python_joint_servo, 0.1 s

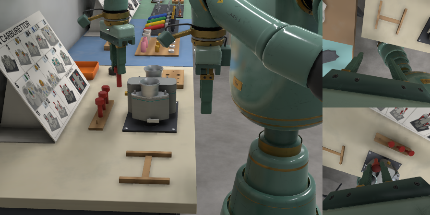R joints 108 20 -110 96 -105 87 -153, 465 -67 172, 0 0 -100, 34 -94 0, 23. L joints 65 61 -56 138 135 -134 105, 325 246 193, 0 0 -100, -28 -96 0, 72. Torso joints 373. Base. Camera 590 1008 529, -20 -89 -40, -98 22 -1
right.servo_j([1.877, 0.350, -1.918, 1.669, -1.838, 1.526, -2.678])
right.gripper.move(0.023)
left.servo_j([1.126, 1.057, -0.971, 2.405, 2.348, -2.332, 1.838])
left.gripper.move(0.072)
torso.move(0.373)
base.move(0.000, 0.000, 0.000)

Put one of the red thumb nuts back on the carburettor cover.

right.servo_j([1.888, 0.357, -1.924, 1.720, -1.837, 1.514, -2.772])
right.gripper.move(0.018)
